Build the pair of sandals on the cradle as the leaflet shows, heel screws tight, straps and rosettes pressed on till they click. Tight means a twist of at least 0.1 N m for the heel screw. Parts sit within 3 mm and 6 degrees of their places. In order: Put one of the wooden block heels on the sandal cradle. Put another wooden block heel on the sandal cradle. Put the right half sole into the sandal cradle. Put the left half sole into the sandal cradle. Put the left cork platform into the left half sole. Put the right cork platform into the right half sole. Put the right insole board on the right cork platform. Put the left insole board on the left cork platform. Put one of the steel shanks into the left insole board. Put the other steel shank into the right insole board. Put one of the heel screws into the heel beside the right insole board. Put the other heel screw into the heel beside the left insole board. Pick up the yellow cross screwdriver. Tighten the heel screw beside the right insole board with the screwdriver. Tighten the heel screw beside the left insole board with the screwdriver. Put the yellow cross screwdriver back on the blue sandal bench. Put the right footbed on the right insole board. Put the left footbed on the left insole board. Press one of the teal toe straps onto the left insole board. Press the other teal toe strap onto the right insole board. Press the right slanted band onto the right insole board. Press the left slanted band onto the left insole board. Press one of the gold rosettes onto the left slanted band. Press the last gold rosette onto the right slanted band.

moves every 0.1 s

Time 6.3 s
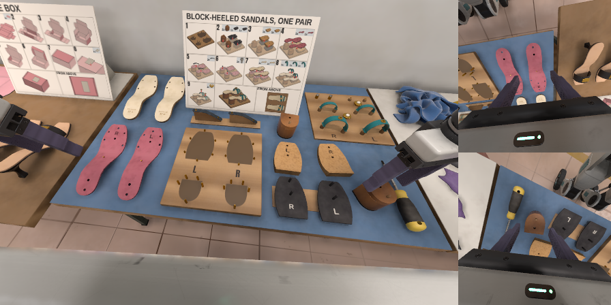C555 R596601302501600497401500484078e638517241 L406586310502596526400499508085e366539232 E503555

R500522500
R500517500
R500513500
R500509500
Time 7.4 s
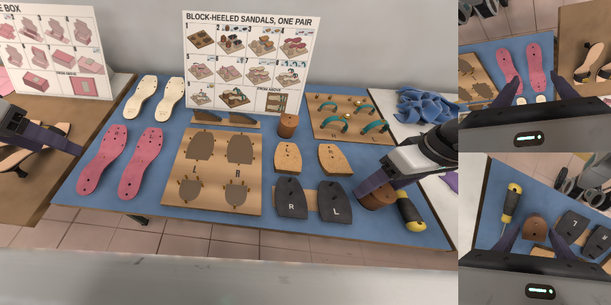C555 R596610302501600497401500484078e638517244 L406586310502596526400499508085e366539232 E503555

hold
hold
R500500500500500500494
hold
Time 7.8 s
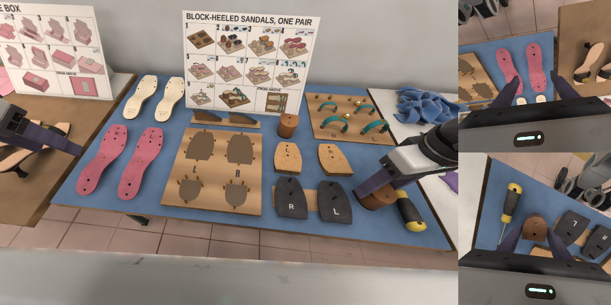C555 R596610302501600497401500484066e638517244 L406586310502596526400499508085e366539232 E503555

R500500500500500500494
hold
R500500500500500500494
hold
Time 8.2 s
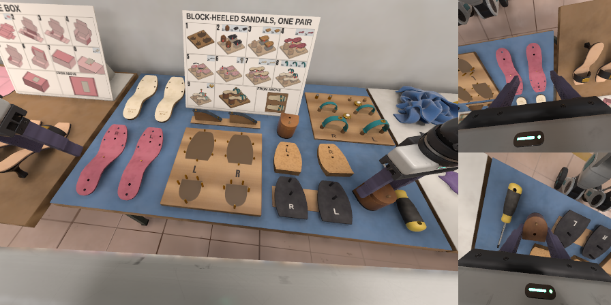C555 R596610302501600497401500484058e638517244 L406586310502596526400499508085e366539232 E503555

R500500500500500500494
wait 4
R500494500
R500486500
R500477501
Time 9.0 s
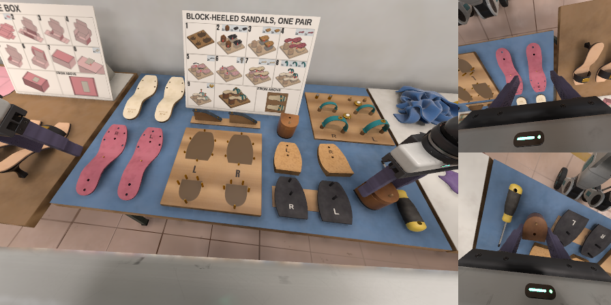C555 R596607302501600497401500484058e638517242 L406586310502596526400499508085e366539232 E503555

R500472500
R500471500e502501493
R500474499
R500480499
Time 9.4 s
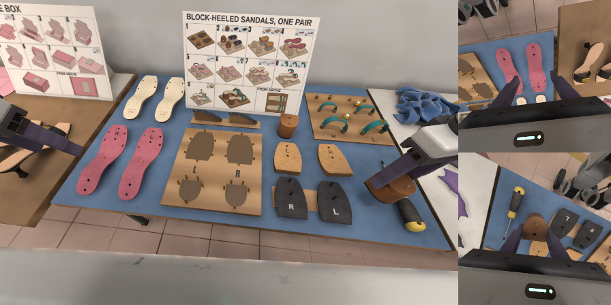C555 R596596301501600497401500484058e639517239 L406587310502596526400499508085e366539232 E503555

R500486500
R500492500
hold
hold
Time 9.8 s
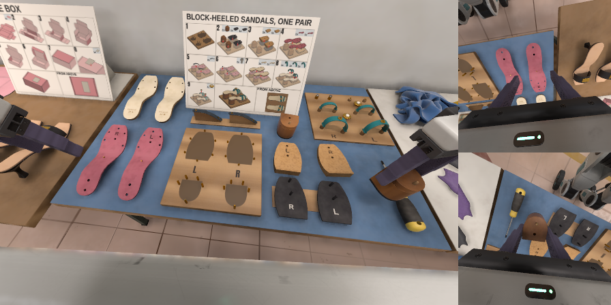C555 R596592301501600497401500484058e639516239 L406587310502596526400499508085e366539232 E503555

hold
R499498501
R496492504500502500500
R491483507500504500500
R485475510500506500500
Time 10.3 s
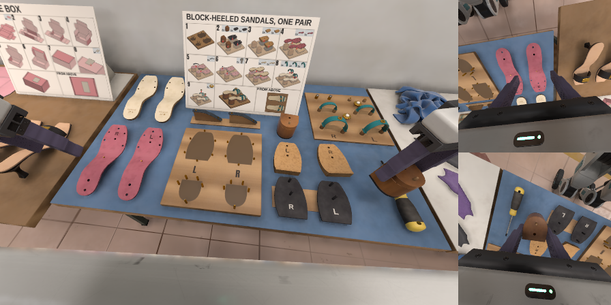C555 R594588303501600497401500487058e637512241 L406587310502596526400499508085e366539232 E503555

R480473511500506500500e485468514
R481478509500505500500
R488487505
R496495502
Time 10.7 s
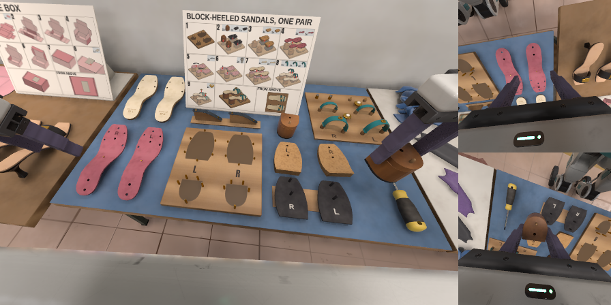C555 R587579306501600497400501494058e632501246 L406586310502596526400499508085e366539232 E503555

R500499500
hold
hold
hold
R501500500500501500500
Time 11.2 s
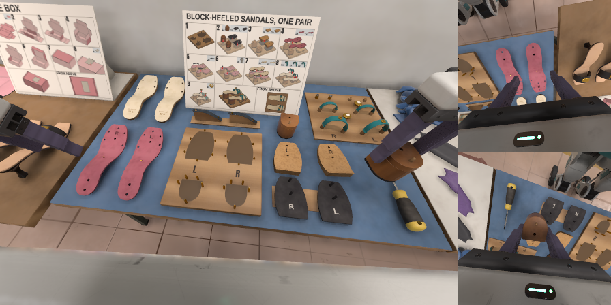C555 R587579306501600497400501494058e632501246 L406586310502596526400499508085e366539232 E503555

R504499499e501499496
R507499498500502500500
R509499496500504500500e503502491
R512499495500505500500e503502488
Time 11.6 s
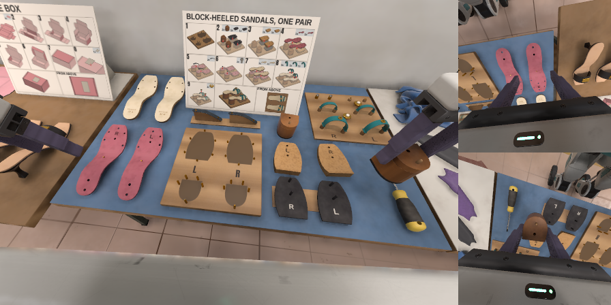C555 R591578305500600497400500498058e632502244 L406586310502596526400499508085e366539232 E503555

R514499494500505500500e504503486
R516499493500506500500e505504486
R517500491500506499500e505506485
R517502490500507499500e505507484
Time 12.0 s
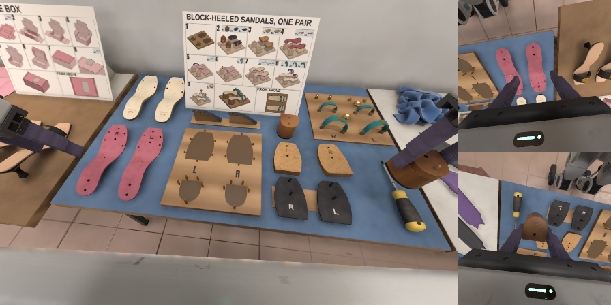C555 R598579302500600497400500507058e635504237 L406587310502596526400499508085e366539232 E503555

R516503489500507500500e504508483
R515504488499507500500
R512507487499507499500e506515485
R509510486500507499500
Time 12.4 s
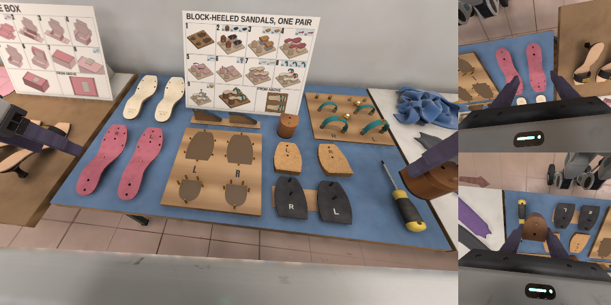C555 R604581297500600497402500518058e638510230 L406586310502596526400499508085e366539232 E503555

R505512488500506500500e510536491
R501511491e510547500
R499509495499502499500e507543506
R497506497499501499500e504529506
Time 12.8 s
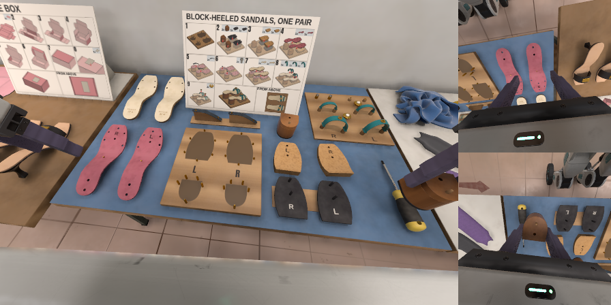C555 R604585293500600497403500523058e641527228 L406586310502596526400499508085e366539232 E503555

R495506497e502517503
R494507498500499500500
R493507499
R490507500500498500500
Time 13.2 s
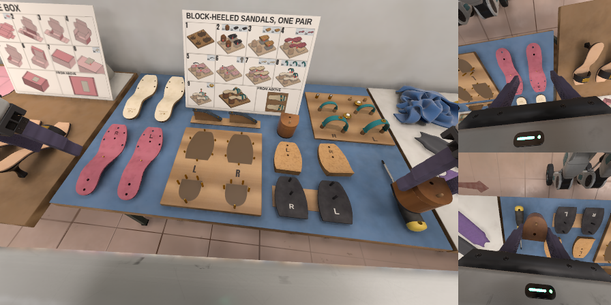C555 R601588293500600497402500522058e642534230 L406586310502596526400499508085e366539232 E503555

R489507501500497500500
R489506502500496500500e500506509
R488504502500496500500e501489507
R488502503500496501500e501490507
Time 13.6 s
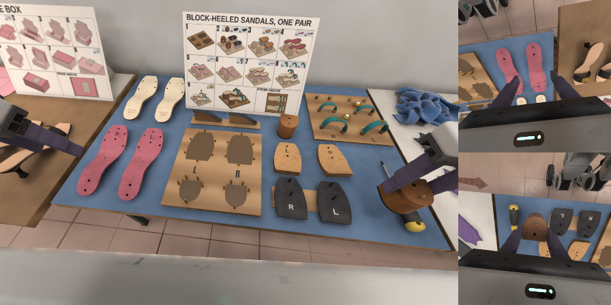C555 R596591294500600497401501516058e641540235 L406587310502596526400499508085e366539232 E503555

R489503503500496501500e500495509
R491502503500496500500e500496509 L500500500
R491500503500496500500
R492499503500496501500e500498508
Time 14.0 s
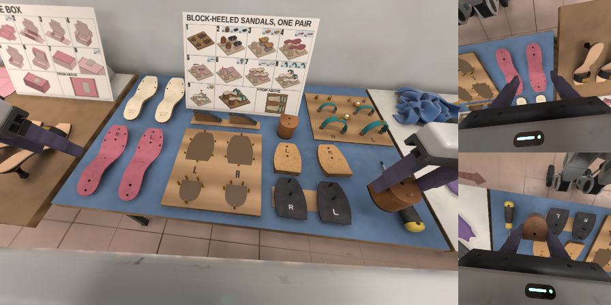C555 R592592295500600497400500510058e641539239 L406587310502596526400499508085e366539232 E503555

R494500503500496501500
R495499503500497500500e499497505 Le499500500
R496499502500497500500
R497499502
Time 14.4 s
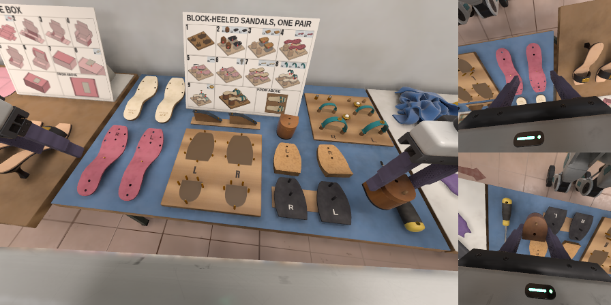C555 R590592296500600497400500505058e641538242 L406587310502596526400499508085e366539232 E503555

R498500500500499500500
hold
hold
R492500501
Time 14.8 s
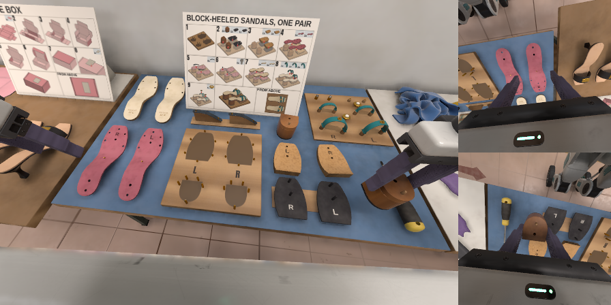C555 R589592296500600497400500505058e640538242 L406587310502596526400499508085e366539232 E503555

R483500502e497500517
R473499503
R465499504
R458500504500501500500
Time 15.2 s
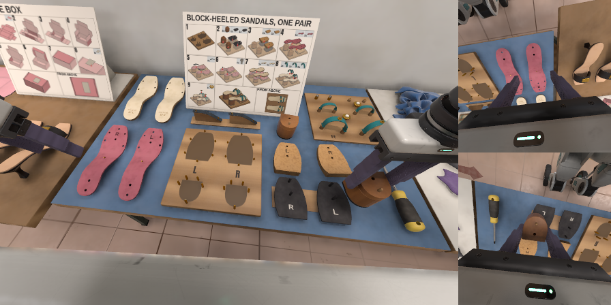C555 R576592297500600497400501505058e637540254 L406587310502596526400499508085e366539232 E503555

R455500504
R453500504500501501500e475504547
R453500504
R453500505e468496543
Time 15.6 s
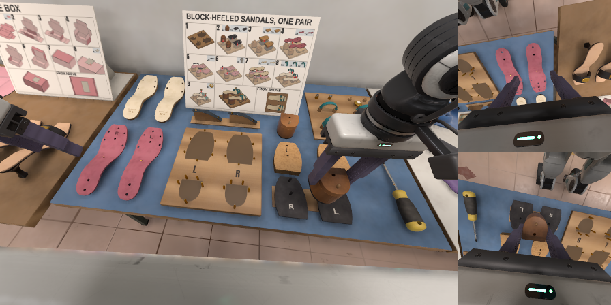C555 R556591299500600497400500506058e626541274 L406586310501596527400499508085e366539232 E503555

R453499505500501501500e466490540
R453500505
R454500504e461495533
R454500504e461486530
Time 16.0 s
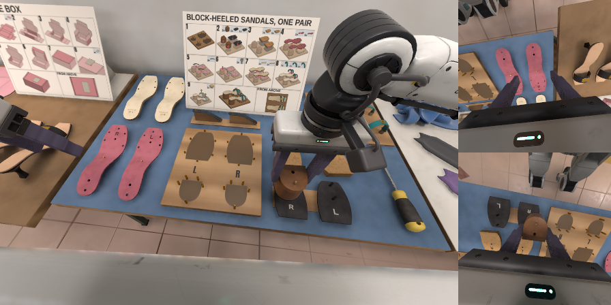C555 R535592300500600497400501507058e610539291 L405587310501596526400499508085e366540232 E503555

R454500504501501501500
R454500504
R454499505500501501500
R454500505e455495517
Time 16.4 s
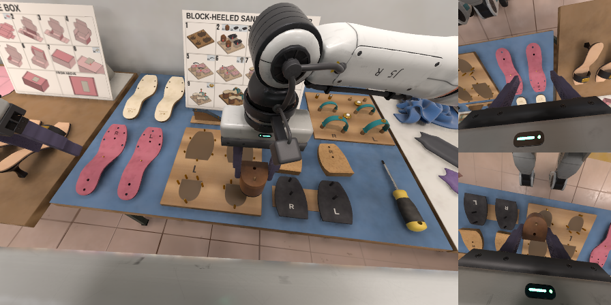C555 R515591302500600497400500509058e590535301 L405586310501596527400499508085e366539232 E503555

R453500505
R453501504500501501500
R453501504
R453500505
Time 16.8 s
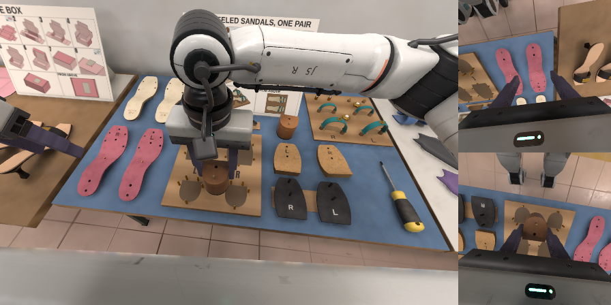C555 R494593303500600496401501510058e570534305 L405588310501596526400499508085e366539231 E503555

R455503505501500501500
R463509504
R472514503
R483515502501501501500
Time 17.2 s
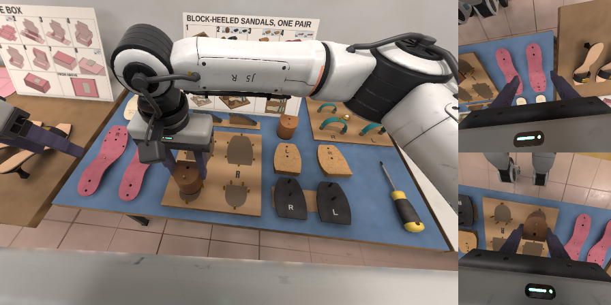C555 R480597305500600497401500510058e554535305 L406588310501596526400499508085e366539231 E503555

R492513500
R497508500
hold
R500500500
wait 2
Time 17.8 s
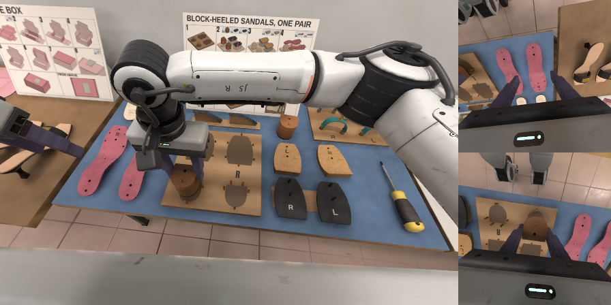C555 R478600305499600498401500511058e552537305 L406588310502596526400499508085e366540231 E503555

R500500500499500499500
R500501499
R499502498
R499502499
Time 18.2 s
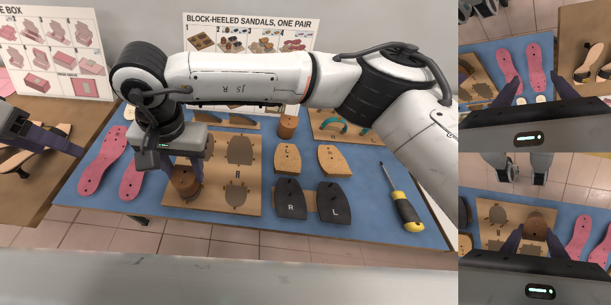C555 R478601304500600497401501511058e552537305 L406588310502596526400499508085e366540231 E503555

R500503499
R500504500
R500504500
R500504500
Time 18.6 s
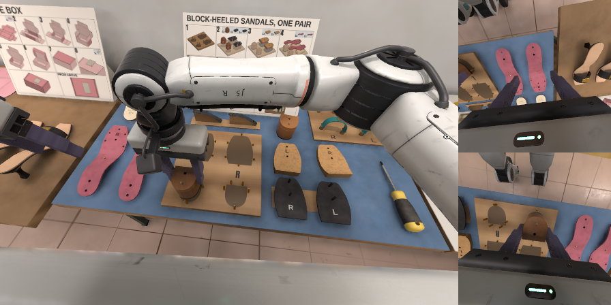C555 R478603304500600497401501511058e552538305 L406588310502596526400499508085e366540231 E503555

R500505500
R500505500
R500505500
R500505500
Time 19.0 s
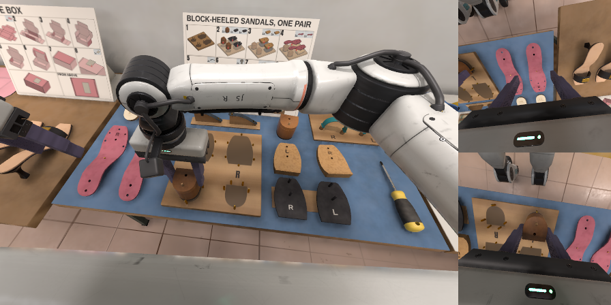C555 R478605304500600497401501511058e552539305 L406588310502596526400499508085e366540231 E503555

R500506500
R500506500
R500505500
R500504499
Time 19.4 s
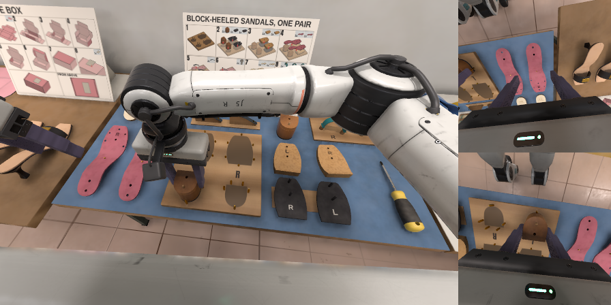C555 R478608304500600497401501511058e552541305 L406588310502596526400499508085e366540231 E503555

R500503499
hold
R500502500
R500500500
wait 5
R500500500500499500520
hold
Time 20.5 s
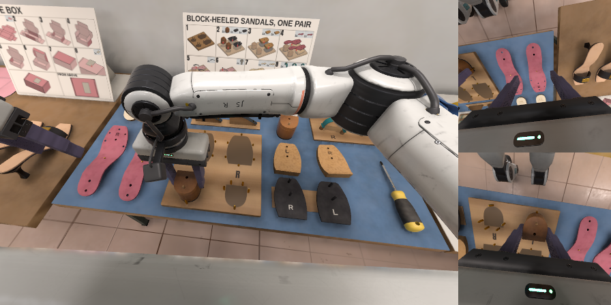C555 R478608304500600497401500511058e552541305 L406588310502596526400499508085e366540231 E503555

hold
hold
hold
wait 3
R500492500
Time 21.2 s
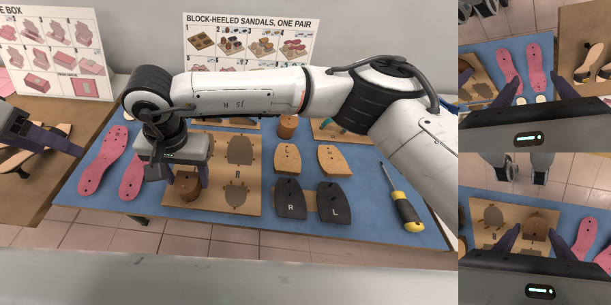C555 R478608304500600497401500510078e552541305 L406588310502596526400499508085e366540231 E503555

R501482500
R502471501
R505466504
R517472513499501499500
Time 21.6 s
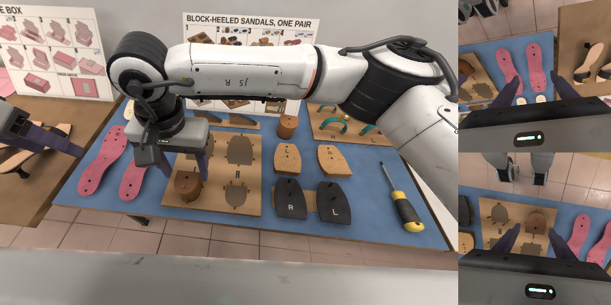C555 R479596305500600497401500510078e553535305 L406588310502596526400499508085e366539231 E503555

R530482522
R537492527500502500500
R540498528
R540501529500501500500
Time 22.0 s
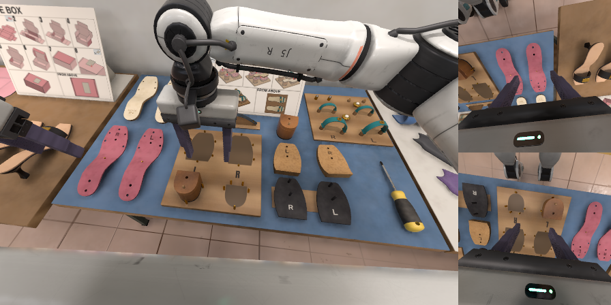C555 R494592316500600497401500513078e566533306 L406588310502596526400499508085e366540231 E503555

R540501529500502500500
R540501529
R540501530500501499500
R540501530500502499500
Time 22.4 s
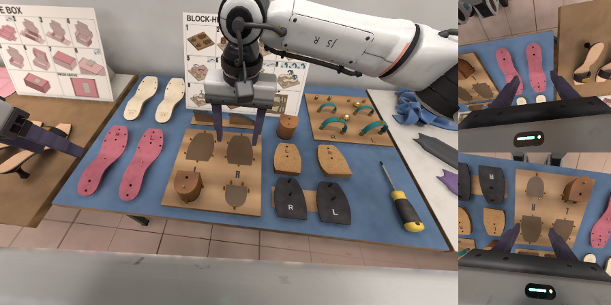C555 R511592329500600496401500515078e580533304 L406588310502596527400499508085e366540231 E503555

R540501530
R540501529501502500500
R539501529
R539501529
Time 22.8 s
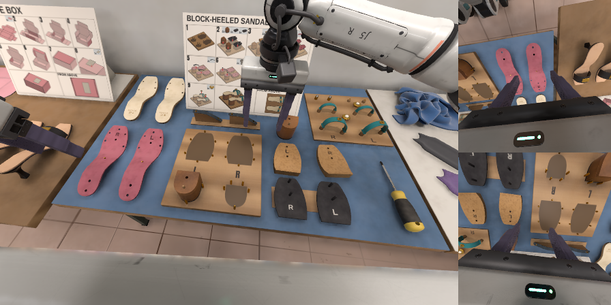C555 R528592342499600497401500517078e590534301 L405588310502596527400499508085e366540231 E503555

R539501529500502500500
R540502529
R538505528501502499500
R533516524
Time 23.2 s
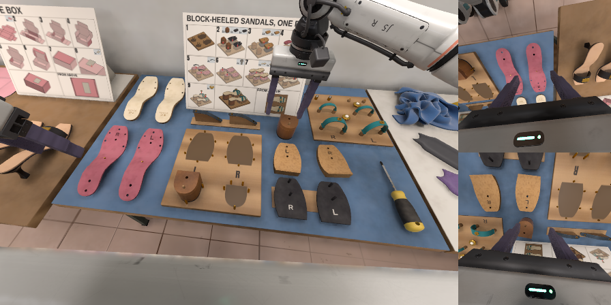C555 R545593355499600497402500520078e595534299 L405588310502596527400499508085e366540231 E503555

R525528519
R514533511
R504532505
R500525501
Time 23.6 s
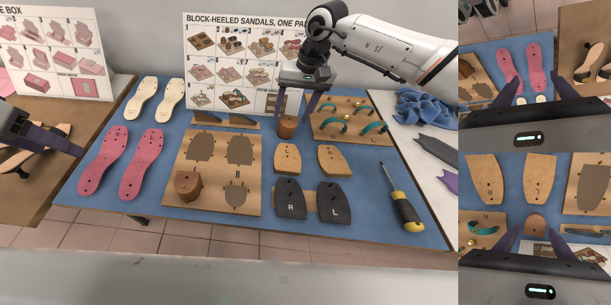C555 R552606361500600497402500520078e595540299 L405588310502596526400499508085e366540231 E503555

R500518500
R500509500
hold
hold
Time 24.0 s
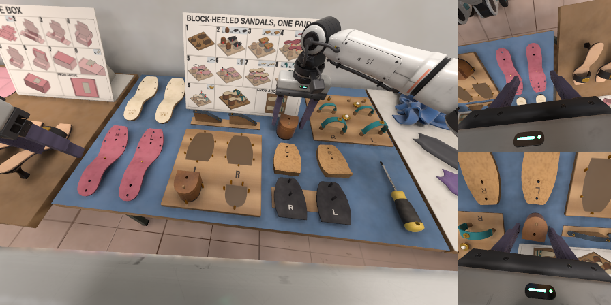C555 R552611361500600497402501520078e595542299 L406588310502596526400499508085e366539231 E503555

R500500500500501500494
hold
hold
hold
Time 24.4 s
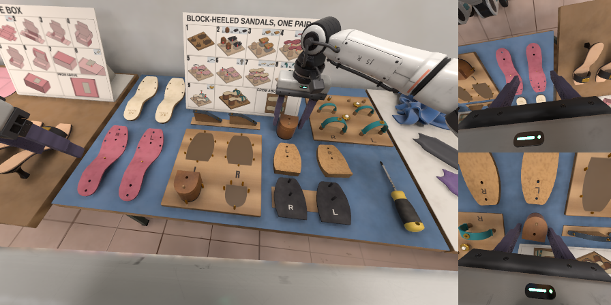C555 R552611361500600497402501521072e595542299 L406588310502596526400499508085e366540231 E503555

R500500500500500500494
hold
R500499500500500500494
hold
